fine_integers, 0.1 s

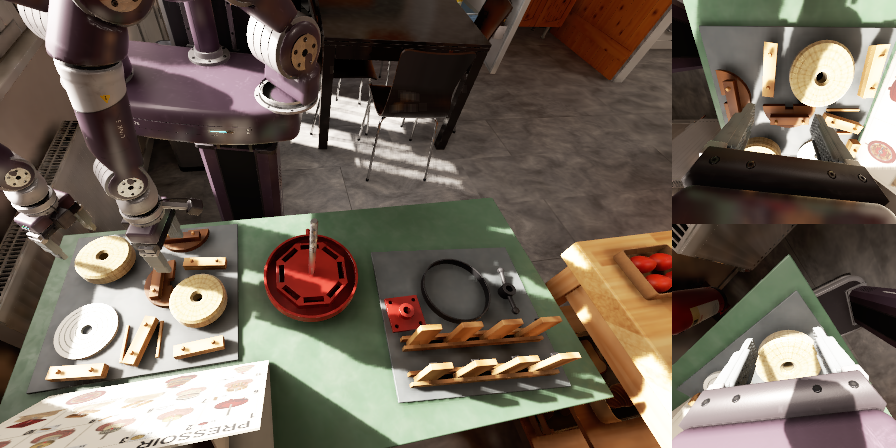R 262 -298 73, 0 0 -100, -96 26 0, 78. L 310 -42 137, 0 2 -100, 100 4 0, 78. Base. Camera 677 279 760, -60 5 -80, -4 100 9
26243,-29845,7309,-19037,24968,-21,7800,30991,-4194,13692,-21697,-22580,-205,7800,0,0,0

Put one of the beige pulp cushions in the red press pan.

26237,-29849,7302,-19035,24970,-11,7800,30946,-9554,11909,-23103,-21277,-101,7800,13,6,1
